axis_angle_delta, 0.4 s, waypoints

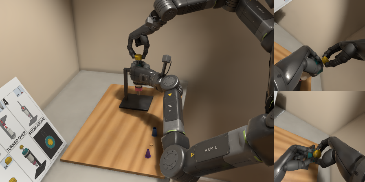R 586 -197 243, -1 1 -100, 100 -6 -1, 24, tips 14 26 124, 24 66 126, 6 65 126, -10 43 56, -22 42 51. L 585 -189 213, 47 -89 0, -89 -47 0, 0, tips 15 -37 124, 16 -53 125, 6 -45 63, -10 -43 56, -22 -41 51. Base. Camera 154 815 700, 35 -80 -49, -92 -40 -1

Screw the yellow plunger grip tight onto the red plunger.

right position: 0.0 0.0 0.0; rotation: 0.00 -0.01 -1.00 17.9; gripper: 0.9; thumb: 0.3 1.4 -0.3; index: -0.1 -0.7 -0.2; middle: 0.0 -0.6 -0.2; ring: 0.0 0.0 0.0; little: 0.1 -0.1 0.1
left position: 0.0 -0.1 0.0; rotation: 0.91 0.42 -0.03 1.0; gripper: 0.0; thumb: 0.3 -2.6 -1.1; index: 0.5 2.7 -1.4; middle: 0.0 0.0 0.0; ring: 0.0 0.1 0.1; little: 0.1 0.1 0.0
base: 0.0 0.0 0.0
